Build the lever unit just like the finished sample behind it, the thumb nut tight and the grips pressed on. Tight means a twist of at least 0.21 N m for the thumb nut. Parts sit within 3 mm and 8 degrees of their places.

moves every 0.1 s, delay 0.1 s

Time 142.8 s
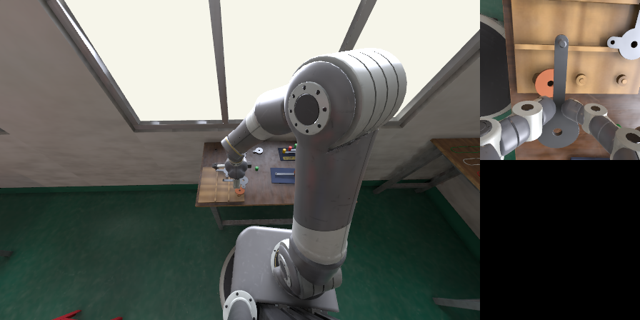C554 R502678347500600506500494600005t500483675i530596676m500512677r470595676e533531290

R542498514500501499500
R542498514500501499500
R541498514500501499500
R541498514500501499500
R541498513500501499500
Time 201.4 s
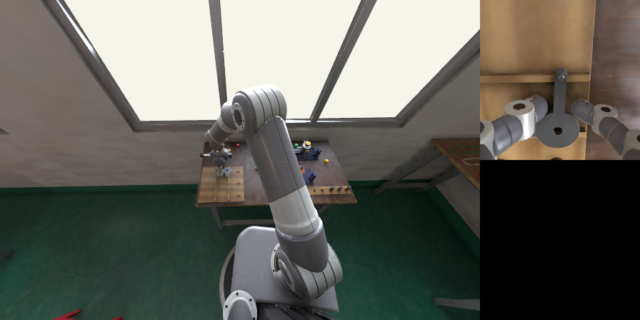C554 R474703377500600502504498600024t500475676i530624657m500522678r470625657e511559321

R500502500
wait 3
R501502501t500504500m500497500
Rt500505500m500496500
hold
R500503501t500505500m500496500
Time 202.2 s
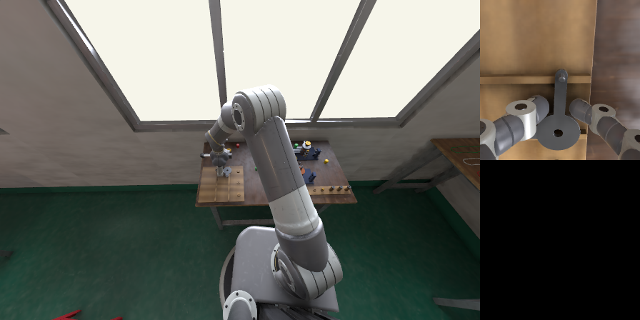C554 R474703377500600502504498600018t500478676i530624657m500519678r470625657e511560322

Rt500505500m500496500
Rt500505500m500496500
Rt500505500m500496500
Rt500505500m500496500
Rt500505500m500501500
R501503501t500505498m500494497r500499501
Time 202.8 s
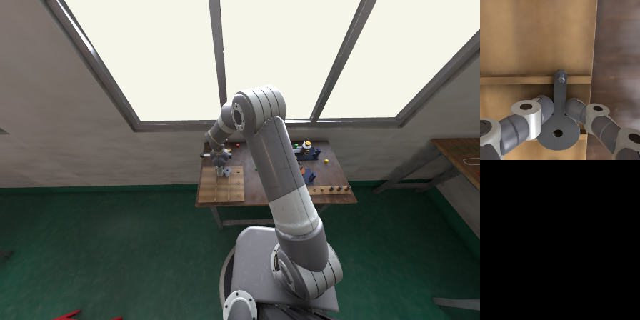C554 R474703377500600502504498600010t500482676i530624657m500515678r470625657e511560322

Rt500513494i500496504m500480491r500494505
Rt500521490i500493506m500467483r500493506
Rt500523489i500493506m500465481r500492506
Ri500492506r500492506
Ri500492506r500492506
Ri500492506r500492505
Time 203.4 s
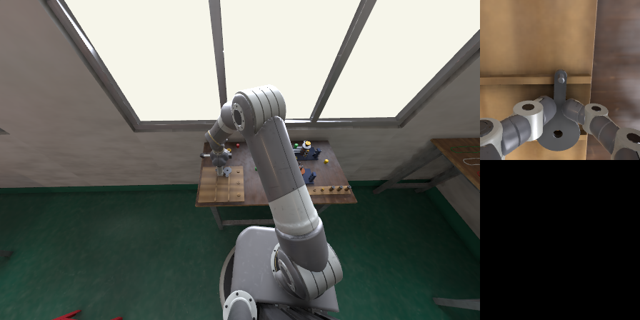C554 R474703377500600502504498600005t500484675i530615665m500512677r470614665e511560322

Ri500492505r500492505
Ri500493505r500492505
R501501501r500492505
R501500501i500496502r500492505
R501498501i500501499r500493503
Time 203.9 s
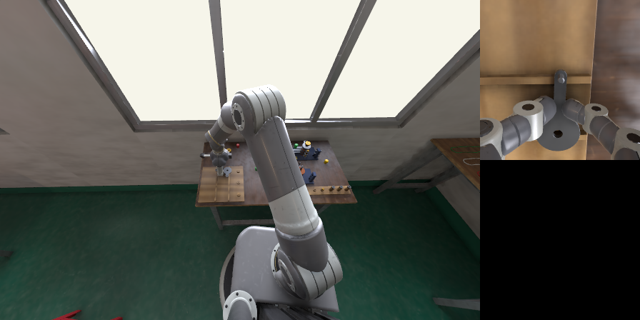C554 R474703377500600502504498600005t500484675i530606672m500512677r470602673e511560322

R500496500
R500495500i500498501r500497501
R500494500
Rr500498501
R500497500
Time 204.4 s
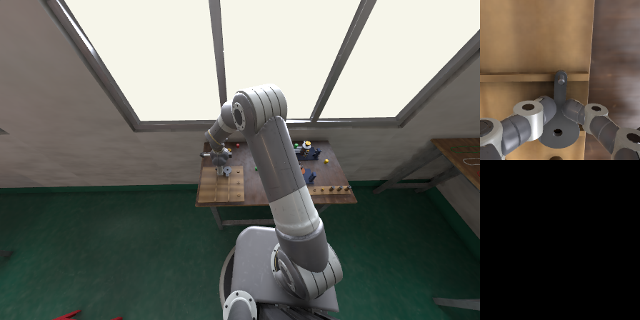C554 R474701377500600502504498600005t500484675i530603673m500512677r470596676e512558320

Ri500498501
hold
hold
R501498500i500498501
R502496500
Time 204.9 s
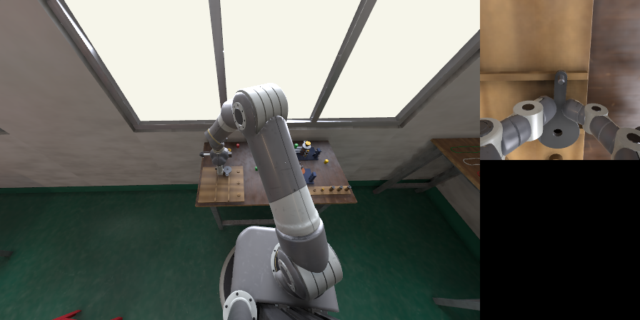C554 R474701377500600502504498600005t500484675i530601674m500512677r470595676e512558320

R503492499
R504488499
R506484500
R508481500
R510477500
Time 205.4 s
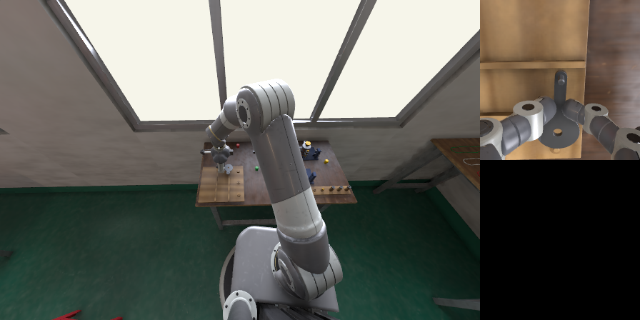C554 R477694377500600503504497600005t500484675i530600675m500512677r470595676e515553317

R513475499
R519477499
R526482498
R533487498499500499500
R539491498
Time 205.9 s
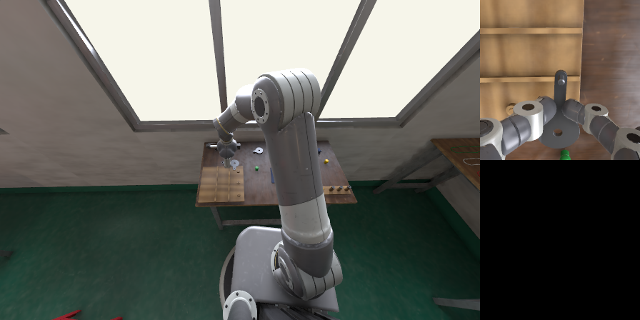C554 R489683376500600502504498600005t500484675i530600675m500512677r470595676e523545311

R542494498500500499500
R543495497500500499500
R543496496499500498500
R543496497
R543496497
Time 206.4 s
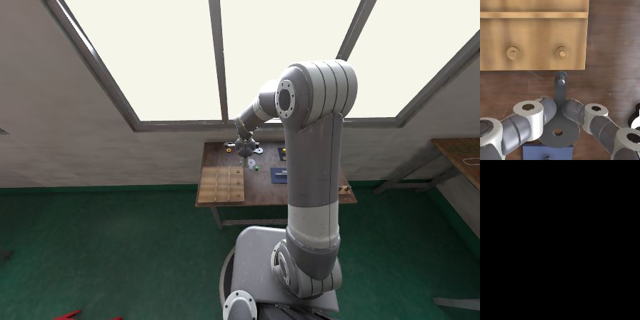C554 R513680374502600502503498600005t500484675i530600675m500512677r470595676e533540307

R543495498500500499500
R543496497500500498500
R543496497
R543496496499500498500
R543496497
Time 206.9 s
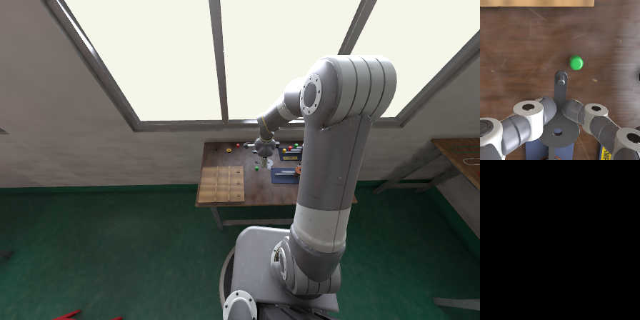C554 R537678372504600502503498600005t500484675i530600675m500512677r470595676e542537303

R542497497
R542497496500501499500
R541497496
R538498498500500498500
R534500499
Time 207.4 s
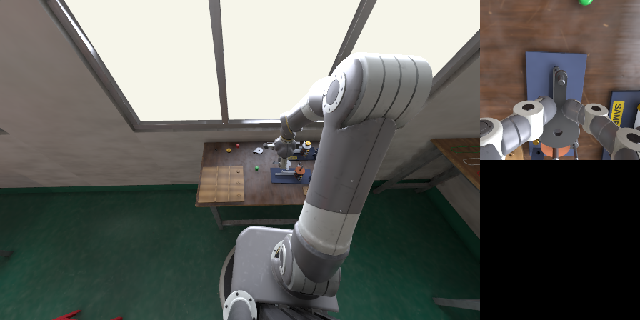C554 R559677371506600502504498600005t500484675i530600675m500512677r470595676e550536301

R530501499
R527502499
R524503499
R520503499
R517502499
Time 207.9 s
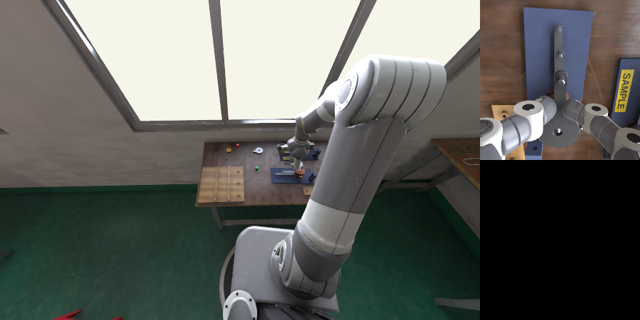C554 R574678370506600501504498600005t500484675i530600675m500512677r470595676e555538302

R513502500
R510502500
R507501500
R505500499
hold
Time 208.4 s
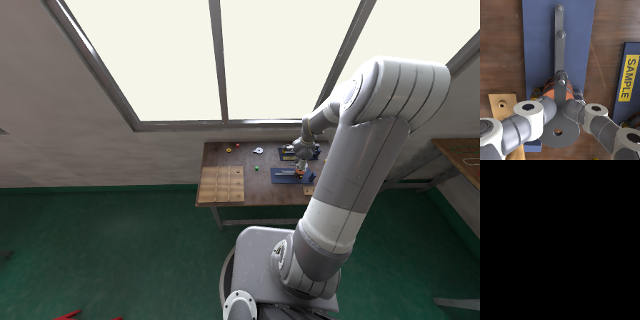C554 R579679370506600502504498600005t500484675i530600675m500512677r470595676e558538302

R500500500
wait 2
R500500500
R500501500
R499503500499500499500
R499504500
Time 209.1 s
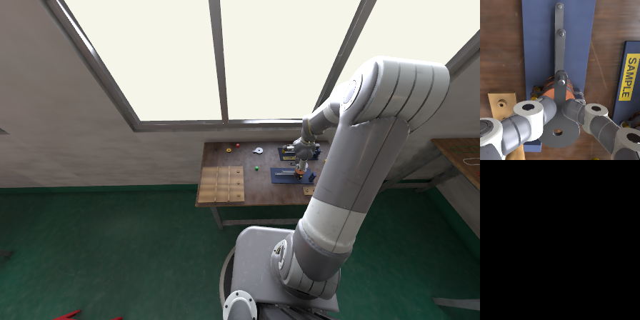C554 R579680370507600501504499600005t500484675i530600675m500512677r470595676e557539303

R500504501499499499500
R501505500
R500505500
R500505500
R500504500
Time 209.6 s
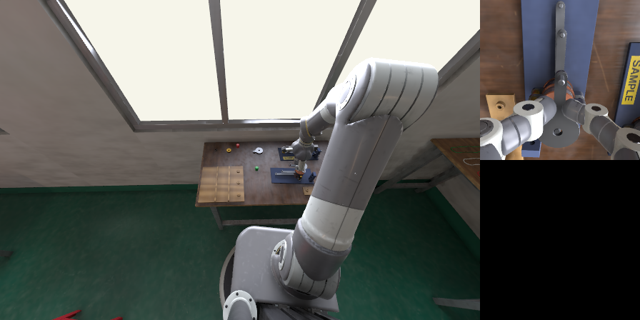C554 R579683370508600500503500600005t500484675i530600675m500512677r470595676e558540305

R500504500
hold
R500501500
hold
hold
hold
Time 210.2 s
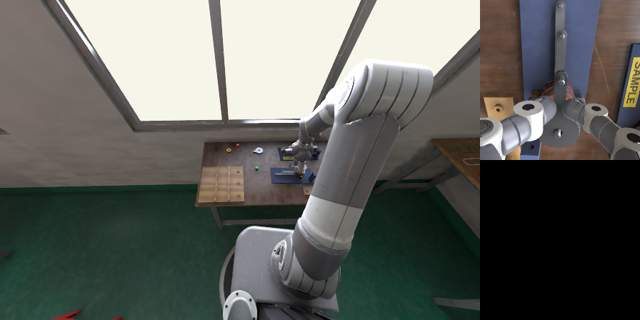C554 R579684370508600500503500600005t500484675i530600675m500512677r470595676e558541306

hold
R500500499
R500501499
R500502499
R501504500
R501504500
R500505500
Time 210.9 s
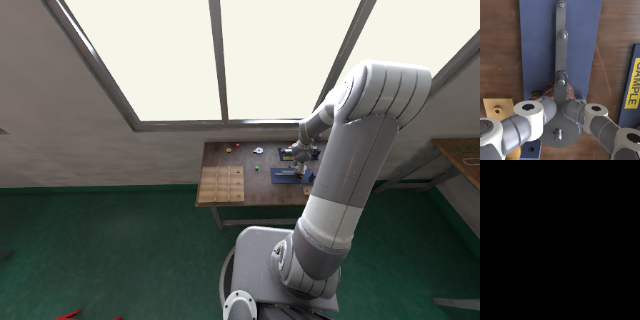C554 R579686370508600500503500600005t500484675i530600675m500512677r470595676e558542307

R500505499
R500505499
R500505500
R500506500
R500507500
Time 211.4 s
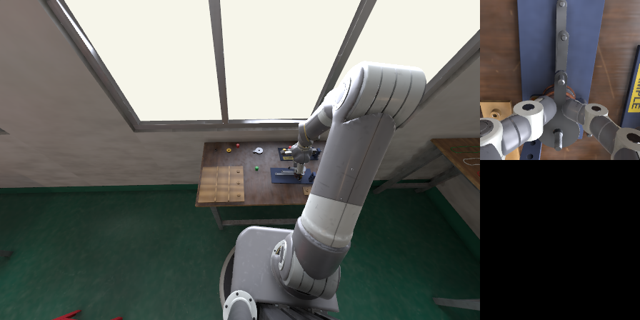C554 R579689370508600500503500600005t500484675i530600675m500512677r470595676e559543309

R499507500
R499505500
R500503500
R500502500
hold
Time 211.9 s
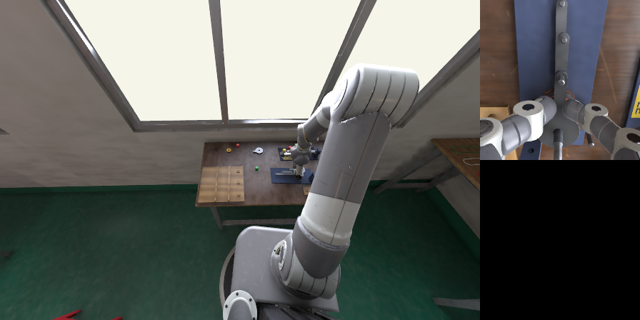C554 R579692370508600500503500600005t500484675i530600675m500512677r470595676e559544311

hold
hold
hold
R500500500t500517492i500499500m500474487
Rt500506498m500491497
Rt500499500i500501500m500501500
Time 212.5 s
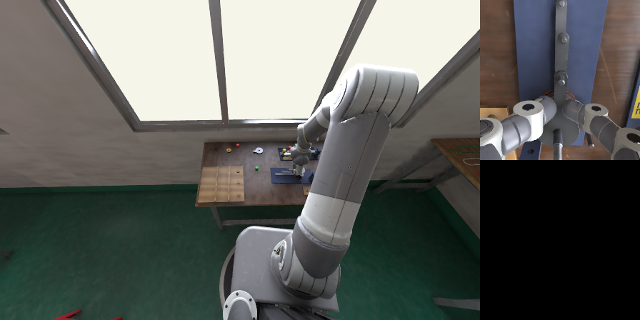C554 R579692370508600500503500600005t500484675i530599675m500513677r470595676e559545311

Rt500498500i500501500m500502500
Rt500497499m500502499
Rt500496499m500503499
Rt500493500i500512493m500507500r500514492
Ri500518488m500507501r500517491
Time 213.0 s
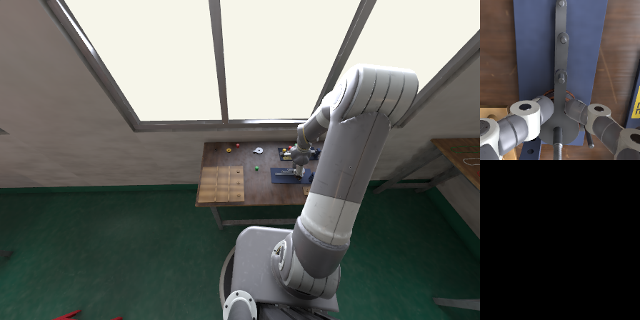C554 R579692370508600500503500600013t500480675i530600675m500517677r470595676e559544311

Rt500496501i500517488r500517490
Rm500503501r500515490
Rr500513490
Ri500506495r500510492
Ri500506495r500506495
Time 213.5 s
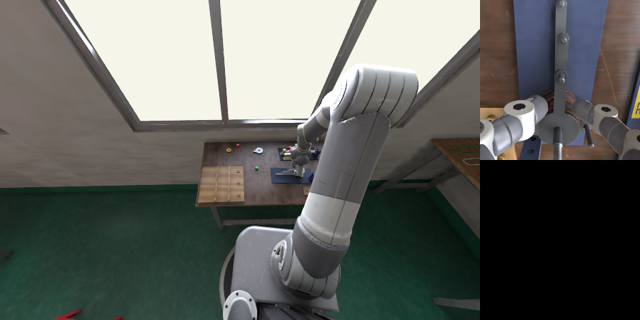C554 R579692370508600500503500600025t500475676i530615665m500523678r470620661e559544311

hold
Ri500505496
Ri500505496
R500497500i500505496
R500493500i500505496
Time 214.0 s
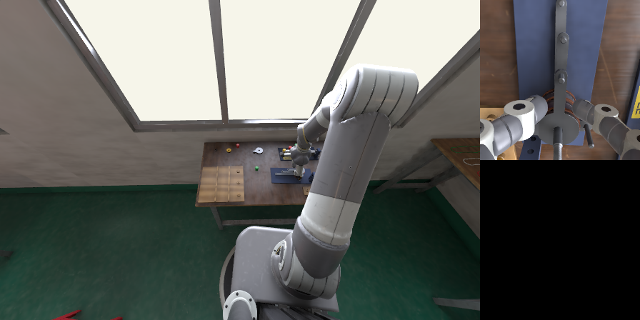C554 R579692370508600500503500600025t500475676i530621661m500523678r470625657e559544311

R500486499
R501480498
R506473493500500502500i500502498
R514469487500501505500
R524475480499502506500
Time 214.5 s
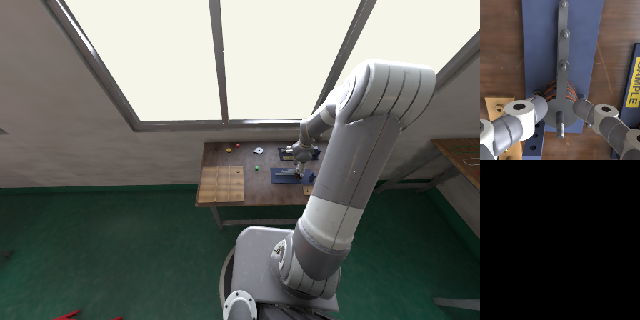C554 R581681367506600501503499600025t500475676i530623659m500523678r470625657e560538301

R532485475499503505500
R537496475499506503500
R539503475499507501500
R540506476500507500500
R538506477500507500500m500499500
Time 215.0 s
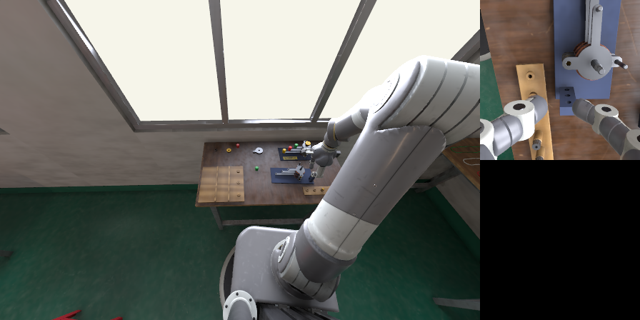C554 R599677354500600500512500599025t500475676i530623659m500523678r470625657e568536294

R534510479500506500500
R529516482500504500500
R520522487
R513524493500501499500e517511508
R507524496
